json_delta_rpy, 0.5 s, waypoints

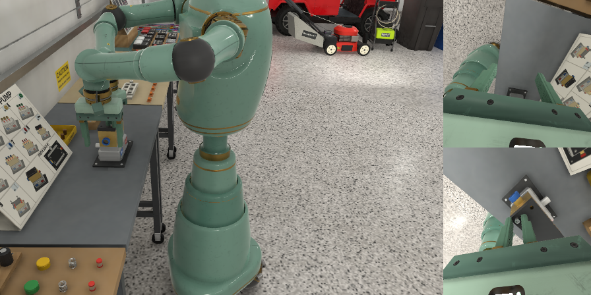R 383 73 1006, 0 0 -100, 74 -67 0, 18. L 398 328 1070, 0 0 -100, 98 -21 0, 77. Base. Camera 331 1276 1567, -24 -84 -49, -97 25 4

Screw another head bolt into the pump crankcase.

{"right": {"position": {"x": 0.6, "y": 0.1, "z": 0.7}, "rotation": {"roll": 0.0, "pitch": 0.0, "yaw": 59.6}}, "left": {"position": {"x": 0.0, "y": -0.2, "z": 0.1}, "rotation": {"roll": 0.0, "pitch": -0.1, "yaw": 0.0}}, "base": {"forward": 0.3, "left": -0.3, "turn_left": -0.1}}
